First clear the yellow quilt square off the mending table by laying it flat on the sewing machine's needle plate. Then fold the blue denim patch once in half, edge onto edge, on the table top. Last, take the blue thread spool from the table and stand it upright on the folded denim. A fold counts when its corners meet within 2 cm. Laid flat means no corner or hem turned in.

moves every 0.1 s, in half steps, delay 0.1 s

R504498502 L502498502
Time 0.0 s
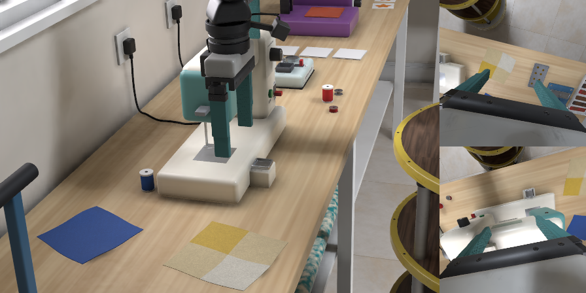C525 R509620647500600500468500405110e596538654 L499621523500600500468500405110e584535542

R506500496 L502502502500500502500
R511500483500496502493 L500508504500500504495
R519500465498494504500 L496516508502502506500
R528500447498490506488 L491526512504504508490
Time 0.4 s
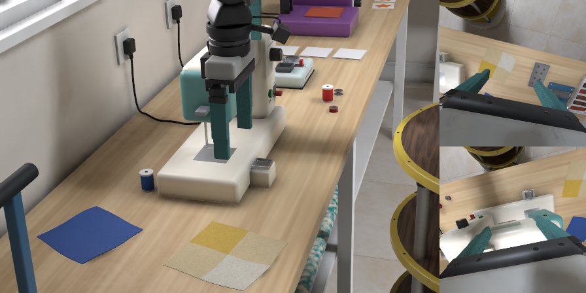C525 R510621645499600500470500405102e597537653 L498622523498600500468500405105e584535542

R535502428498488508500 L487536515507504512500
R542502416496486508494 L483544517507504514495
R540506412494482508500 L481546517507506516500
R532514417496480510495 L481546519507506516495
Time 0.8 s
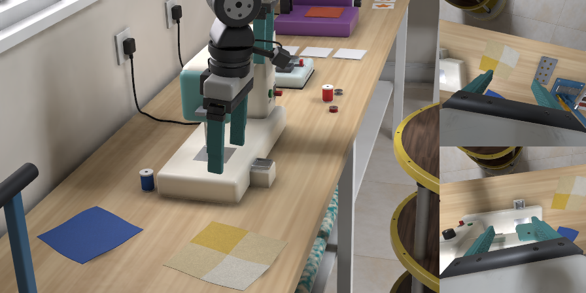C525 R518621628494600498479496402091e604532650 L495631526490599505464501407095e584535541

R517524423497478512500 L481546519507506516500
R501534434495474514496 L481546519507506516494
R486546445493472514500 L481546517507504516500
R476552451493470514496 L481546519507504516495
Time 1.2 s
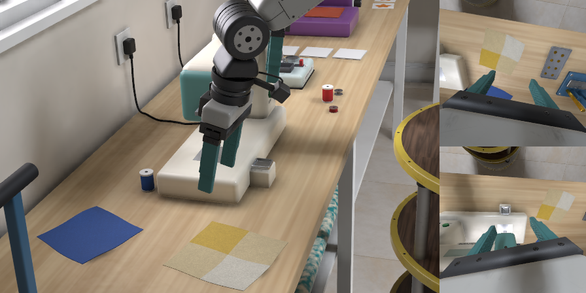C525 R519628612485599493498492400082e608530647 L490642530479597511460502408084e582537538

R470556453493468516500 L483546519507506516500
R468556453493468518496 L483546519509506516495
R470556453493470518500 L481544519509506516500
R470556455493470518496 L481544517507506516495
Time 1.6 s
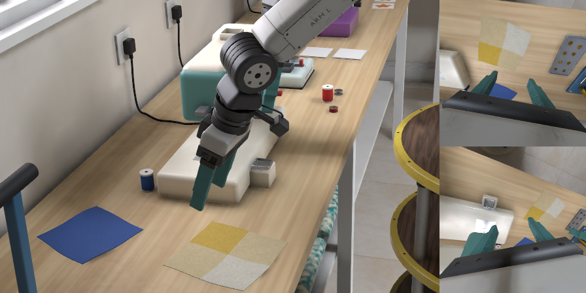C525 R512641601476596483523489403074e600534646 L485653534469593518456502410074e580540534

R470556453495468518500 L483546519507504516500
R470556453495468518496 L483546519507504516495
R470556453493470516500 L483546519507506516500
R470556455493470516496 L481544519507506516495
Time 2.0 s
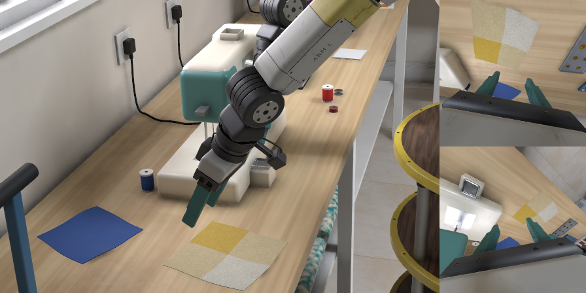C525 R505654590470591473547489412066e591541646 L480664538459588524452502412064e577546526

R470554455493468518500 L481544519509506516500
R470554453493468518496 L483544519509506516496
R470554453493470516500 L485542517507504516500
R472556453493470516497 L487536515505504514500
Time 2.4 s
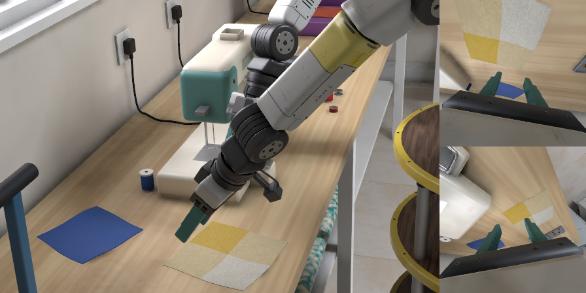C525 R498667579467586461568493427058e578553648 L476674542451581531448501415055e574557515

R474552457493472516500 L490526510504504510500
R478544463495476514500 L494516508504502508500
R485532473497482512500 L498506506
R491520484496488508500
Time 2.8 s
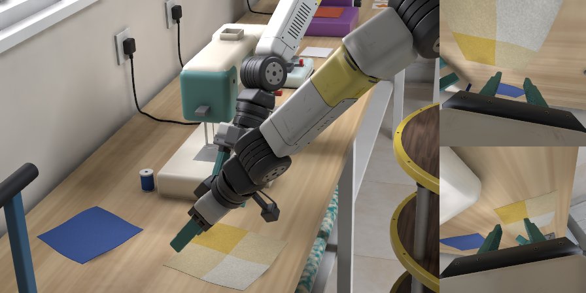C525 R492678570467580451582498442055e567568651 L473680544446577534447500415055e574567506

R496508492498492504500 L502498502
R500502498
hold
hold
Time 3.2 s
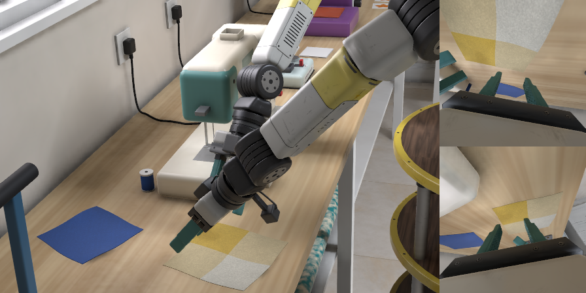C525 R491680568467579448584500446055e564573653 L473680544446577534446500416055e574568506

hold
hold
R504496502 L504498502
L504496504
L504496502
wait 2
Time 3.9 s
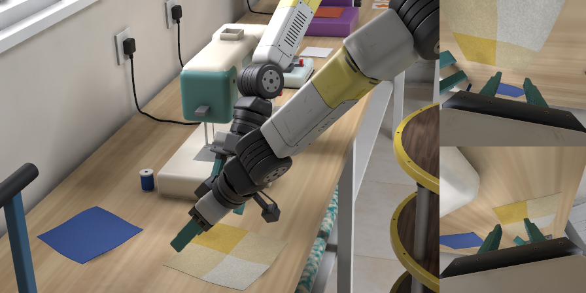C525 R491680568467579448584500446055e564573653 L473680544446577534446500416055e574567506

R502500500 L502500502
R500510496 L498510506
R498522492 L492522510500502500500
R493534488 L489532513
R493538486500502502500 L487536513
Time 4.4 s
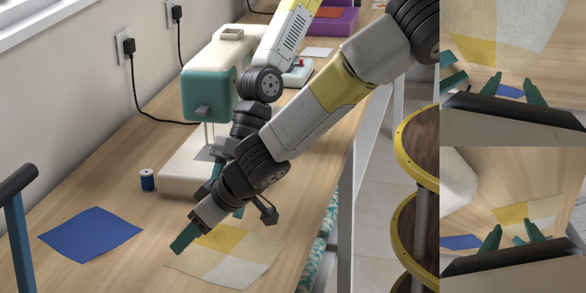C525 R491683567467579448584500446055e563575652 L472683545446577535446500416055e572570506

R498530490 L492528508
R500516498 L500516504
hold
hold
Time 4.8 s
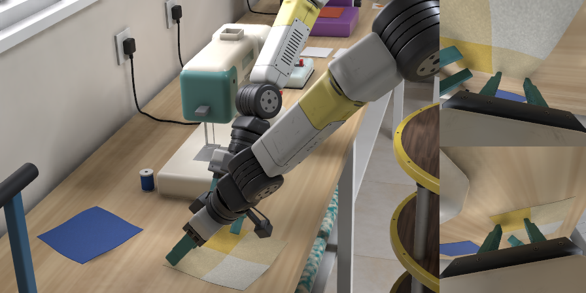C525 R489689565466579449584500445055e561580648 L470689547446577535446500416055e568575505

L502498500
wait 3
R502500500
R502502500 L502500502
R502502502 L502504502
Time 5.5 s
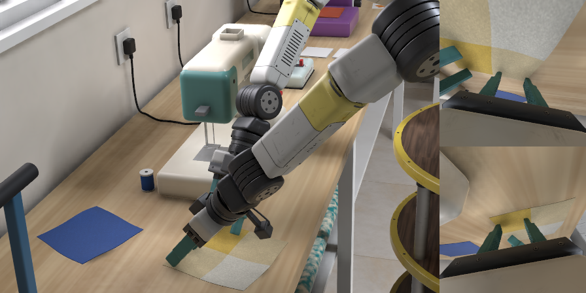C525 R489690565466579449584500445055e561580648 L470690547446577535446500416055e568575505

R502502502 L502504500
R504502502498500500490 L504504504500500500490
R506502500500500500490 L508504510500500500490
R506504498500500500490 L513504513500500500490
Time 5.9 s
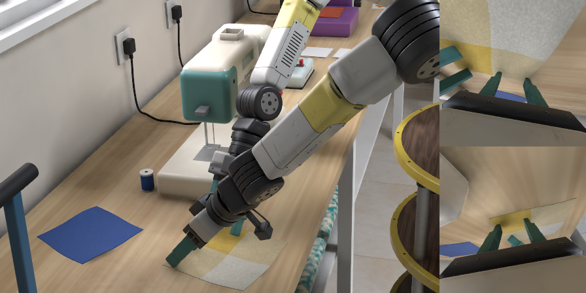C525 R489690565466578448584500445055e561580649 L470690547446577535446500416055e568576505

R508504498500500500490 L513504515
R508506500500500500490 L513504515
R508506500500500498490 L513504515500500500490
R508506500502500498490 L513504517500502500490
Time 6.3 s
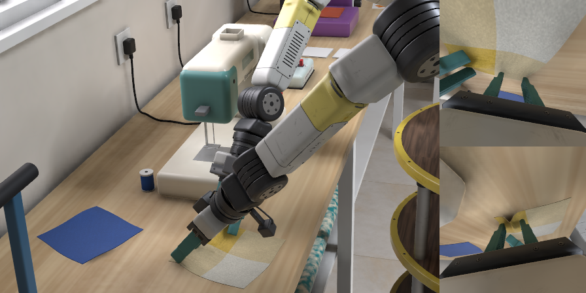C525 R490690565466578448584500445035e561580648 L472690549445576535446500416045e568575505

R508506498502500500490 L513506515500502498490
R508506498500500500490 L511506512500500498490
R506504500500500498491 L508504508500500500490
R504506502500500498492 L506504506500500500490
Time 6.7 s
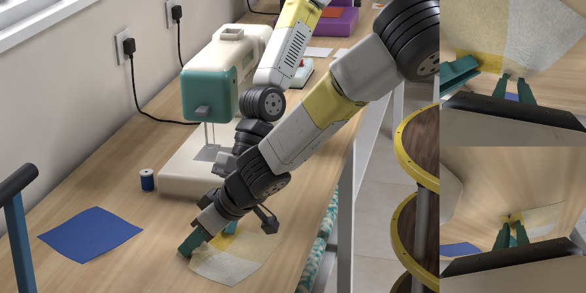C525 R491690564466578448584500445015e561579648 L473690552446576535446500416025e568575505

R504506502500500500495 L504504502500500498492
L504504502498500498492
hold
hold
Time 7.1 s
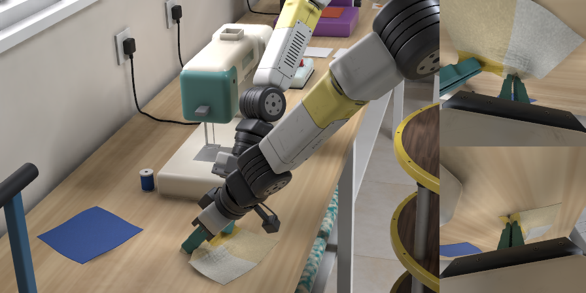C525 R491690564466578448584500445002e561580648 L474690552446576535446500416007e568574506

L502504500500500500500
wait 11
R504504502
hold
R504506502
hold
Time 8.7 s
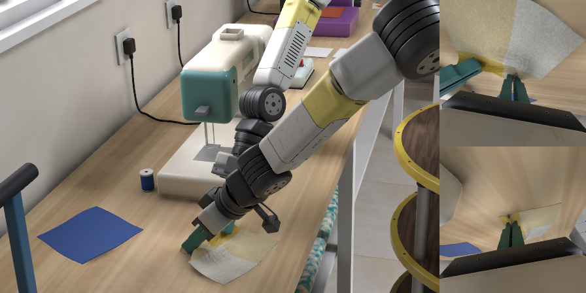C525 R491690564466578448584500445002e561580648 L474690552446576535445500416007e568574506

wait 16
R504504502
hold
R504506502
hold
hold
hold
hold
hold
hold
hold
hold
hold
hold
R504492502502502498500 L502490502500502500500
R504474504502506498500 L500472506500506500500
R502444504500512500500 L497444512498512500495
R502422506500518500500 L497422518498518500500
R502410506502520500500 L495410522500522500500
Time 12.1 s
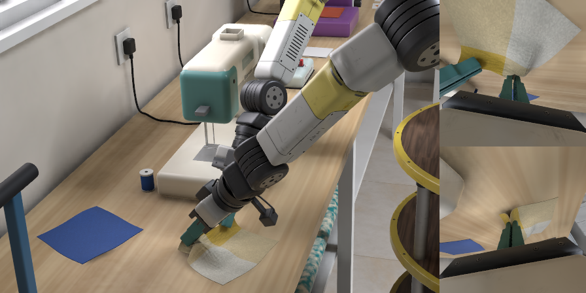C525 R491684565464579450581500441002e564573646 L473684554448577538441500419006e569570507

R500408506502522500500 L495408524500524498500
R499412512502526498500 L495412530500526500500
R501418516502530498500 L494416536500530500500
R501422518502534500500 L494420542500534500500
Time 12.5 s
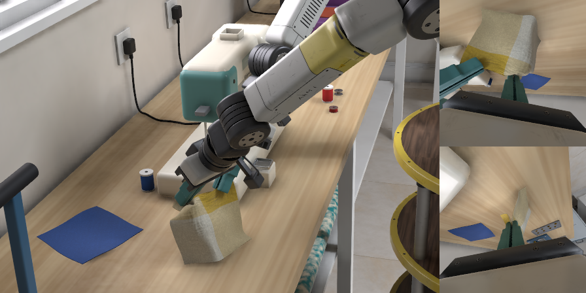C525 R490665566456579458569500428002e575556637 L472665559456577546428500431003e573561512

R501428520500536500500 L494426546500536500500
R501440524500536500500 L496442548502536500500
R501456526502536500500 L500458552502536500500
R501476528502536500500 L504476554500536502500
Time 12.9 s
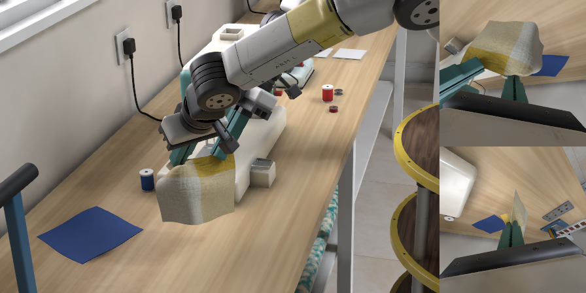C525 R490650571447579470548500412002e590544625 L470649569470577556412501453003e570560516

R501490530502536500500 L508488556500534502500
R501498532502536500500 L510496556500536500500
R501498532502536500500 L510498556500536500500
R501498534502538500500 L510500556500536500500
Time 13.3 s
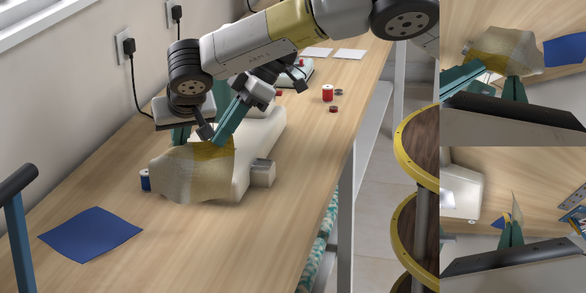C525 R490646577441580486523500403002e599542611 L471646580486577562402500478003e562565519

R501500534502536500500 L510498556500536500500
R501498532500536500500 L510498556500536500500
R503498532500536500500 L510498556500534500500
R503498530502534500500 L510498552500534500500
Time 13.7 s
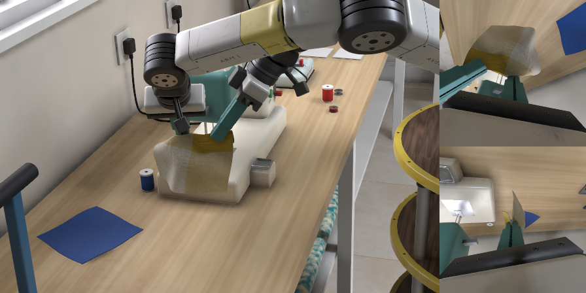C525 R489646584440580503495500400002e604546599 L473646593504577564400500506003e553572526

R503498528502532500500 L510498546500532500500
R505498520502524500500 L508500536500524500500
R505498514502514502500 L505498524500514500500
R504498506500508502500 L505498512
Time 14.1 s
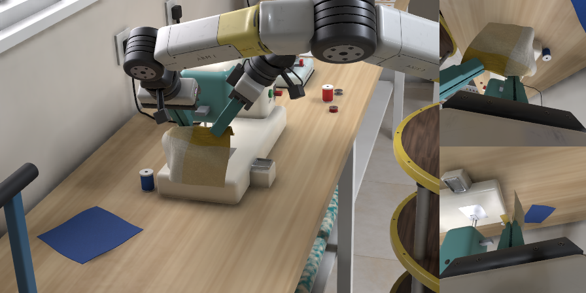C525 R489646590443580517472501404002e606550590 L475646602519577561404501529003e545578534

hold
hold
hold
hold
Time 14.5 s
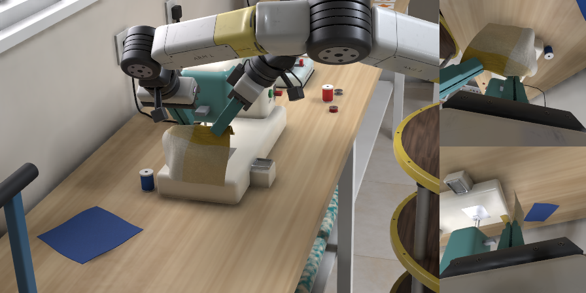C525 R490646590443580520468501405002e607552588 L475646603521577561405501531003e544579535

hold
hold
hold
hold
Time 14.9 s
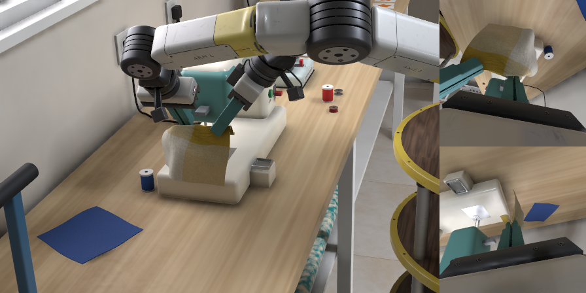C525 R490646590443580520469501405002e607552588 L475646603521577561405501531003e544579535

hold
hold
hold
hold
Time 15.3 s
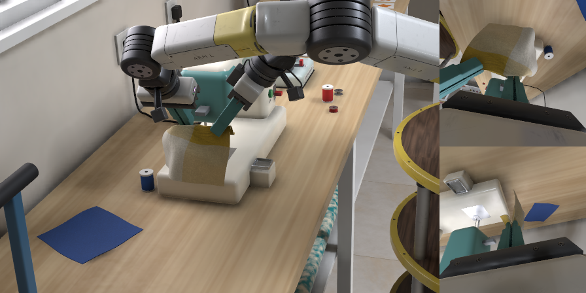C525 R490646590443580520469501405002e607552588 L475646603521577561405501531003e544579535

hold
hold
hold
hold
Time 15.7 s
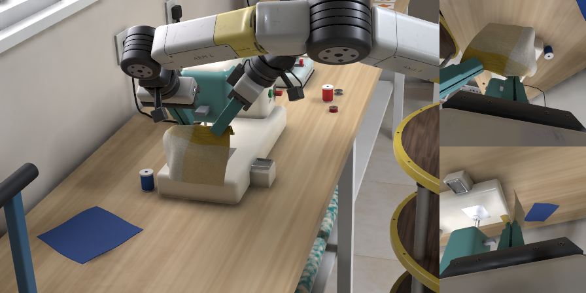C525 R490646590443580520469501405002e607552588 L475646603521577561405501531003e544579535

hold
hold
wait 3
R504506506 L502504506502500502500
R507516512 L505514512
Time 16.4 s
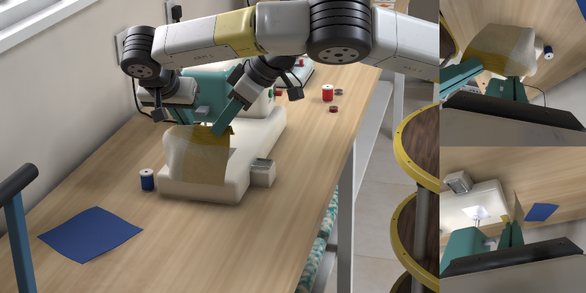C525 R490646590443580520469501405002e607552588 L475646603521577561405501531003e544579535

R509528518 L507528520
R511540522498500500500 L509540524500502502500
R513548523 L509546526
R513552523 L509550528
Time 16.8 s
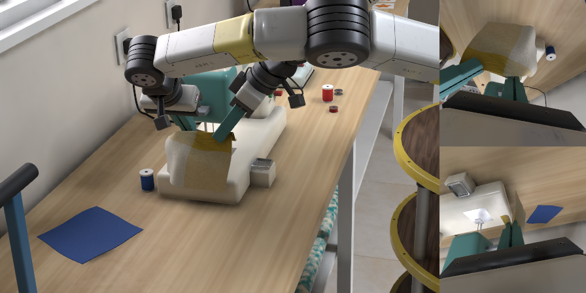C525 R490653594443580519468501405002e605553588 L476653607521576561405500532003e543581535

R513550525 L509550528
R513548525 L511548528
R513544527 L509542528
R513538525 L509536528
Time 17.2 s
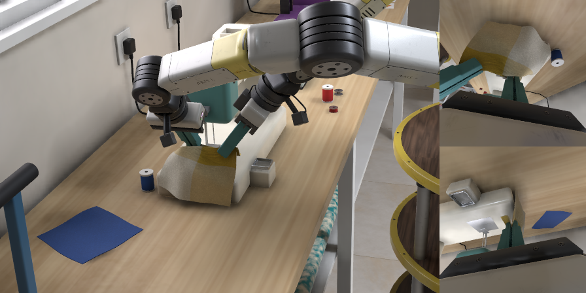C525 R492664599443580519468500405002e602556587 L478664612521577561405500532003e541585536

R511530522 L509530524
R511526516 L507524518
R506522508 L504520510
R504518502 L502516504
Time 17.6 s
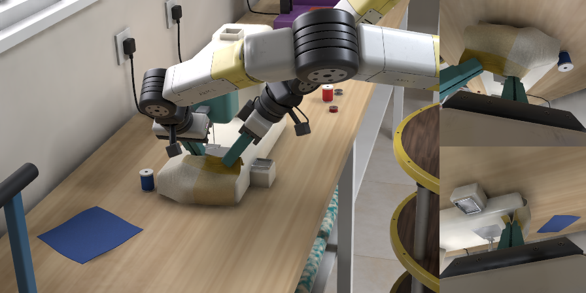C525 R494672604443580519468500405002e599558587 L479671617521577561405500532003e539588538

R504512498 L502510502
R504506498 L500506500
L500504500
hold
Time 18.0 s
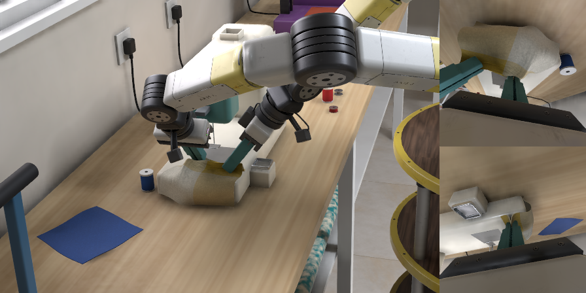C525 R494675604443580519468500405002e598560586 L479674617521576561405500532003e538590538

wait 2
R504500500
hold
R504500500
R504500500498500498508 L502502500500500502510
R504500502 L502502500500500502508
R506500504500498500519 L500500502500498502518
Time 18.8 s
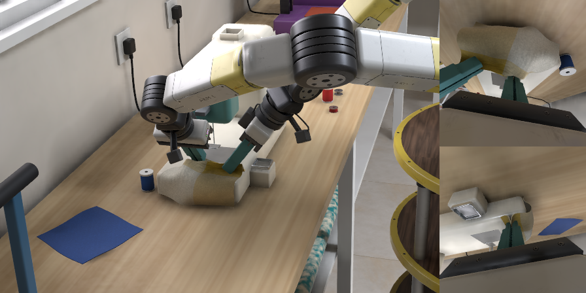C525 R494675604443580519468500405002e598560586 L479674617521576561405500532003e538590538

R506500506 L496500502
R506500508500500500520 L494498502500500500521
R504500510 L492498504
R504500510500500498510 L492498506500500500532
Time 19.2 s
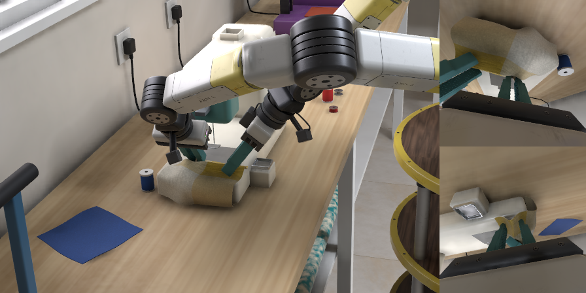C525 R495675605443580519469500405032e598560587 L478675618520576561405499532011e538591538

R504500508 L490498504
R502500508500500500511 L492498504500500500510
R504500508 L492498504
R506502508 L490498504
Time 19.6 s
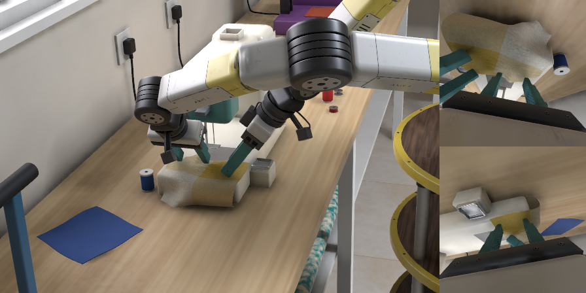C525 R495675606443580519469500405052e597559588 L475675619520576562405499532053e537592540

R510502504 L488500505
R516502499 L490502506
R514502499
hold
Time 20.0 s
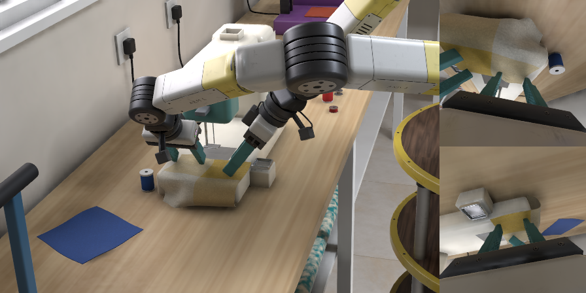C525 R497675607443580519469500405052e598558587 L473675620520576562405500532053e535594543

hold
L500492498
R506502502 L500482494
R508502502 L498468490
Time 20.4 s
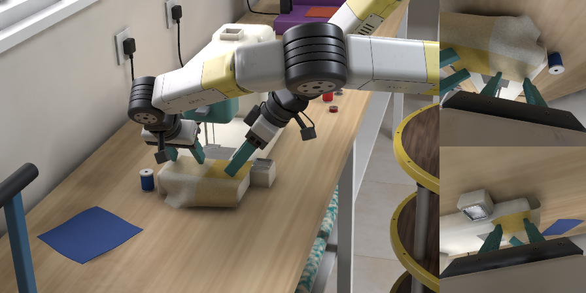C525 R497675607443580519469500405052e599558587 L472675619520576561405500532053e535594543

R508502506500502500500 L497460484
R509502518500504500500 L495460474
R509502530500506498500 L493464466
R510502538500510498500 L488466460
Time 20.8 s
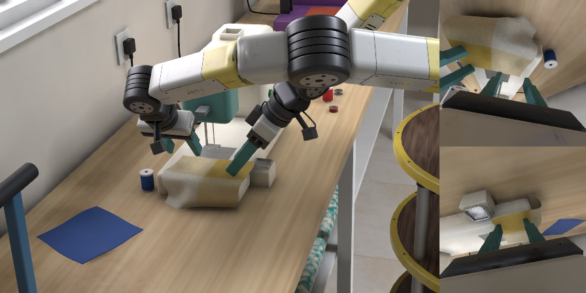C525 R498675608443580519468500405053e599558587 L471667615520576561405499532053e536591542

R510502542500510500500 L488470458
R512502544500510500500 L493476468
R512502546500510500500 L497482480
R510502546500510500500 L500490490
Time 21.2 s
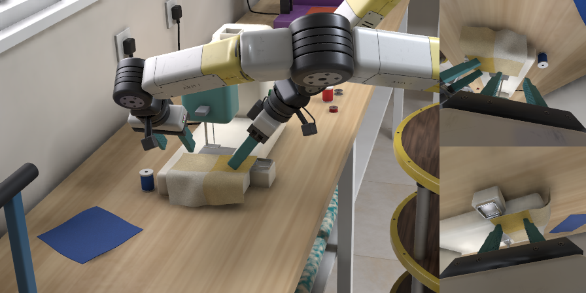C525 R500675616445580523462500408052e599557588 L468661607520576562405499531053e537590540

R510502544500510500500
R510502544500510498500
R510502544500510498500
R510502544500512500500
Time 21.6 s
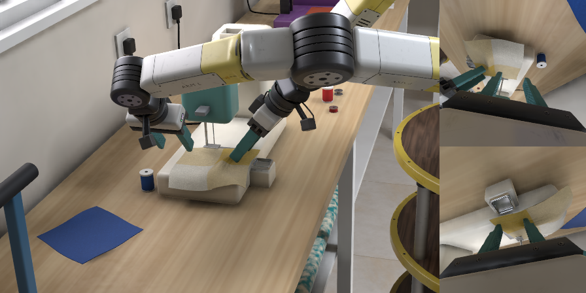C525 R501675624446580527455500411052e597557590 L468660605520576562405499532053e537590540

R510502544500510500500
R510502536500508500500
R507502526500506500500
R507502514
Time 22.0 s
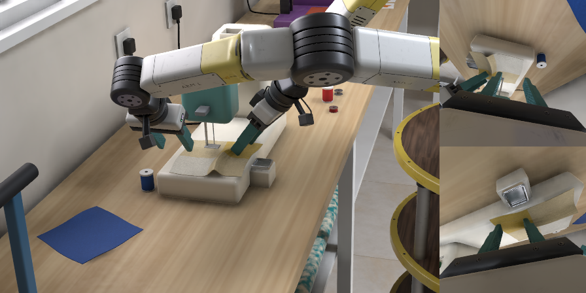C525 R503675633448580530449500414052e596557592 L468660605520576562405499532053e537590540

R504502508
hold
hold
L508506508500500500496
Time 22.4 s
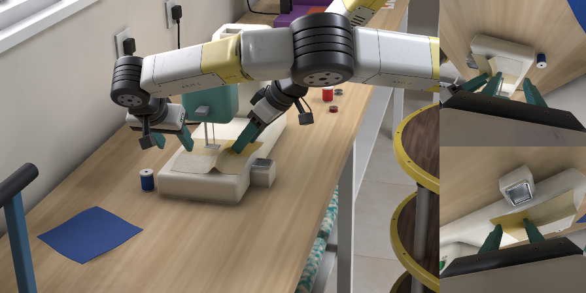C525 R503675634449580531448500415052e596556592 L468660605520576562405499532053e537590540

L513516517498500500488
L521528527
L526536535500500500482
L526540535
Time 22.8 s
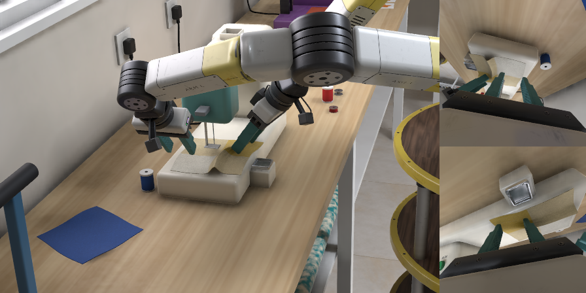C525 R503675634449580531448500415052e596557592 L471665610520577561405500532035e538590540

L521536531
L515530523
L511522516
L506514510498500500500
